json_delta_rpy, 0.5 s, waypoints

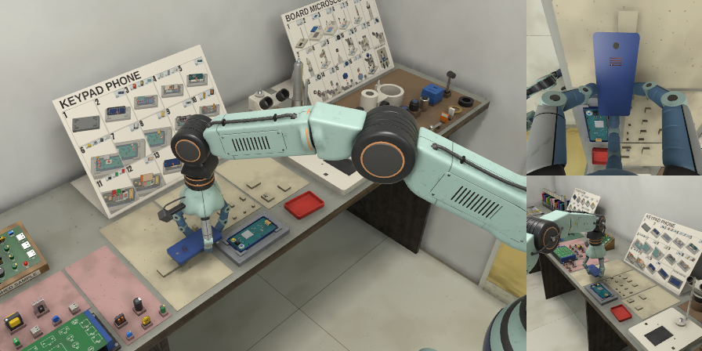R 641 120 54, 0 0 -100, 65 -76 0, 55, tips 0 -35 147, 32 18 147, -30 17 146. Camera 159 778 866, 36 -69 -63, -89 -46 0

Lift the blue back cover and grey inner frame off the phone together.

{"arm": {"position": {"x": 25.3, "y": 32.4, "z": -9.8}, "rotation": {"roll": 0.1, "pitch": -0.2, "yaw": 0.0}, "grip": 0.28, "thumb": {"thumb_x": 0.0, "thumb_y": 6.3, "thumb_z": -1.6}, "index": {"index_x": -8.2, "index_y": -6.2, "index_z": -2.6}, "middle": {"middle_x": 8.0, "middle_y": -3.0, "middle_z": -2.0}}}
